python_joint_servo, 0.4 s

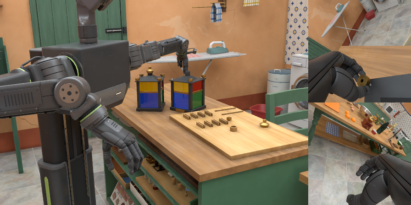R joints 111 96 -106 128 -97 59 -166, 416 -342 227, 0 0 -100, 94 34 0, 40, tips 13 13 104, 18 66 105, 3 66 106, -10 66 102, -23 68 92. L joints 102 111 -87 33 56 -62 34, -8 895 205, 0 0 -100, 32 -95 0, 16, tips 13 -25 104, 20 -55 105, 5 -52 105, -8 -36 47, -18 -35 43. Torso joints 786. Base. Camera 848 -928 572, -49 83 -26, 87 50 -3
right.servo_j([1.931, 1.679, -1.846, 2.237, -1.699, 1.030, -2.894])
right.gripper.move(0.040)
right.move_thumb(0.013, 0.013, 0.104)
right.move_index(0.018, 0.066, 0.105)
right.move_middle(0.003, 0.066, 0.106)
right.move_ring(-0.010, 0.066, 0.102)
right.move_little(-0.023, 0.068, 0.092)
left.servo_j([1.782, 1.945, -1.519, 0.568, 0.974, -1.082, 0.589])
left.gripper.move(0.016)
left.move_thumb(0.013, -0.025, 0.104)
left.move_index(0.020, -0.055, 0.105)
left.move_middle(0.005, -0.052, 0.105)
left.move_ring(-0.008, -0.036, 0.047)
left.move_little(-0.018, -0.035, 0.043)
torso.move(0.786)
base.move(0.000, 0.000, 0.000)

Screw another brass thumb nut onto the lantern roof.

right.servo_j([1.931, 1.680, -1.846, 2.238, -1.699, 1.030, -2.893])
right.move_ring(-0.010, 0.067, 0.102)
right.move_little(-0.023, 0.067, 0.092)
left.servo_j([1.818, 1.940, -1.568, 0.545, 0.983, -1.056, 0.584])
left.gripper.move(0.001)
left.move_thumb(0.014, -0.039, 0.100)
left.move_index(0.019, -0.047, 0.103)
left.move_middle(0.005, -0.047, 0.103)
left.move_little(-0.018, -0.034, 0.043)
